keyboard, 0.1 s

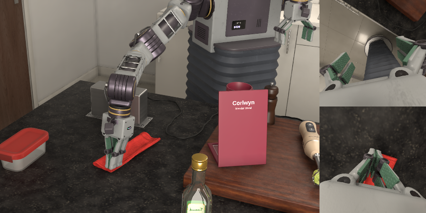R -122 733 1208, -11 98 -16, -83 0 55, 1. L 506 491 1685, 0 100 0, -92 0 -39, 112. Camera 761, 1 41 91, 100 -2 0

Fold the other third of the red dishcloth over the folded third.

R> x1
